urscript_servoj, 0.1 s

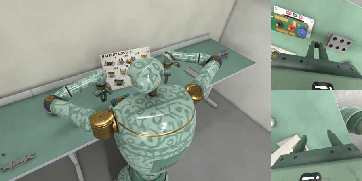R joints 116 65 -110 117 -116 101 -57, 429 -316 148, 0 -1 -100, -97 25 0, 70. L joints 91 45 -81 122 127 -118 -52, 405 173 136, 0 1 -100, -21 98 1, 15. Torso joints 315. Base. Camera -353 273 966, 65 -29 -71, -39 -92 2
servoj([2.0332, 1.1428, -1.9169, 2.0341, -2.0292, 1.7701, -0.9981]) # right
rq_move(93) # right
servoj([1.5807, 0.7905, -1.4205, 2.1311, 2.2202, -2.0614, -0.9081]) # left
rq_move(220) # left
set_torso([0.315])
set_base([0.000, 0.000, 0.0000])

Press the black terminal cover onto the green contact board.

servoj([2.0327, 1.1440, -1.9166, 2.0340, -2.0282, 1.7691, -0.9990]) # right
servoj([1.6075, 0.5816, -1.4537, 2.0504, 2.2080, -2.0435, -0.8313]) # left
rq_move(239) # left
set_base([0.000, 0.000, -0.0002])
